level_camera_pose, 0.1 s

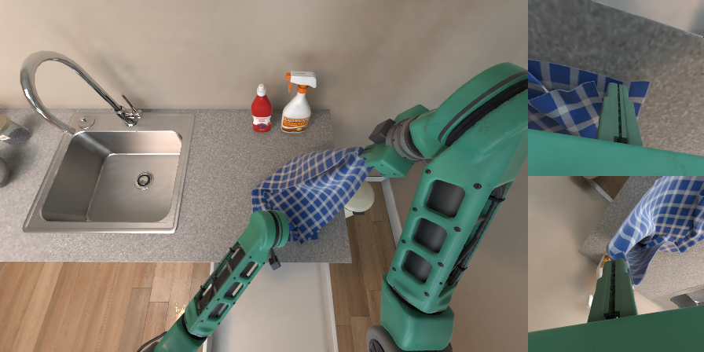R 232 391 206, 0 94 33, -58 27 -77, 3. L 10 694 46, 0 100 0, -100 0 0, 0. Base. Head 0 69. Camera 851, 0 93 36, 100 0 0
R558598302500594533442527423003 L502673262500600500400500500000 B500500500 E500500

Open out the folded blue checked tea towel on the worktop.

R558598302500594533442527423006 L501670262500600500400500500006
